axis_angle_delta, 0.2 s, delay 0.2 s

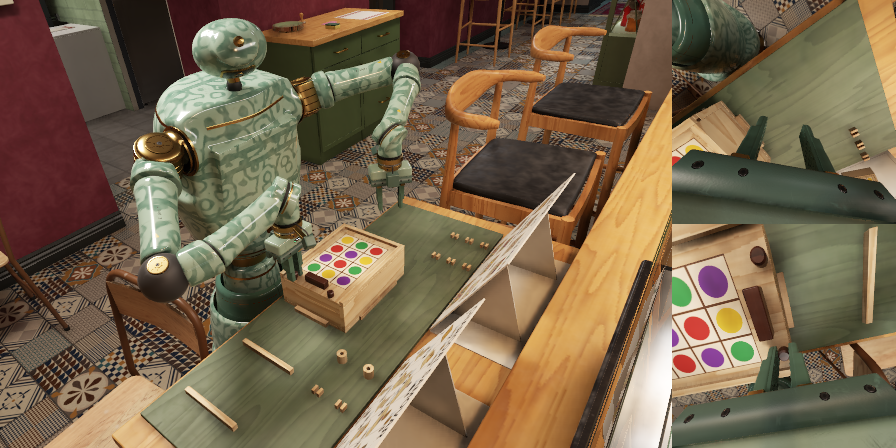R 364 -138 117, 0 0 -100, 0 -100 0, 15. L 399 226 134, 0 0 -100, 71 71 0, 46. Base. Camera 1014 -724 813, -55 63 -55, 78 62 -7

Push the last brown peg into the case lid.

right position: 0.0 0.0 -0.6; gripper: 0.0
base: 0.0 0.0 0.0
